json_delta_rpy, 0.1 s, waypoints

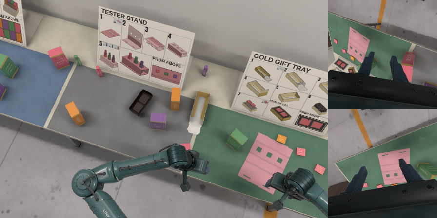R 457 -81 199, -1 0 -100, 2 100 0, 77. L 404 204 198, 17 -41 -90, -11 90 -43, 39. Base. Camera 140 222 1445, 31 15 -94, 43 -90 0

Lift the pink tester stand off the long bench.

{"right": {"position": {"x": 27.0, "y": 13.0, "z": -40.0}, "rotation": {"roll": 0.0, "pitch": -0.3, "yaw": 1.0}}, "left": {"position": {"x": -5.0, "y": -35.7, "z": -50.0}, "rotation": {"roll": -14.9, "pitch": -4.2, "yaw": 5.8}}, "base": {"forward": -0.3, "left": 0.5, "turn_left": 0.0}}
